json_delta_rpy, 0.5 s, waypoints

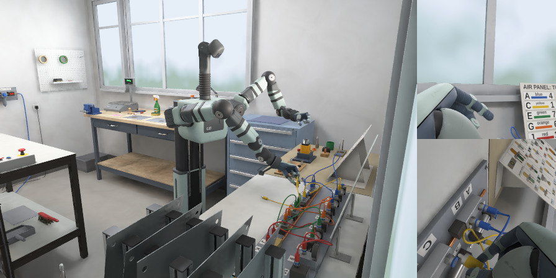R 602 102 97, 78 -11 -61, 15 99 0, 3, tips 15 29 105, 13 51 105, 5 37 56, -8 35 50. L 446 383 319, 56 -72 -41, -81 -37 -45, 16, tips 13 -19 104, 13 -59 105, 6 -37 62, -8 -34 55. Base. Camera 1305 -1018 632, -74 62 -25, 64 77 -1

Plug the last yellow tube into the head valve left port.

{"right": {"position": {"x": -0.3, "y": 0.1, "z": 0.1}, "rotation": {"roll": 0.0, "pitch": 0.1, "yaw": 0.0}, "grip": 0.00, "thumb": {"thumb_x": 0.2, "thumb_y": 6.2, "thumb_z": -2.2}, "index": {"index_x": 0.4, "index_y": -5.1, "index_z": -1.0}, "middle": {"middle_x": -0.1, "middle_y": 0.0, "middle_z": -0.6}, "ring": {"ring_x": -0.1, "ring_y": 0.8, "ring_z": -0.6}}, "left": {"position": {"x": 0.2, "y": 0.0, "z": -0.2}, "grip": 0.21, "thumb": {"thumb_x": 0.3, "thumb_y": -0.4, "thumb_z": 0.0}, "index": {"index_x": -0.1, "index_y": 0.2, "index_z": 0.0}, "middle": {"middle_x": 0.0, "middle_y": -0.1, "middle_z": 0.2}, "ring": {"ring_x": 0.0, "ring_y": 0.0, "ring_z": 0.1}}, "base": {"forward": 0.1, "left": -0.1, "turn_left": 0.0}}
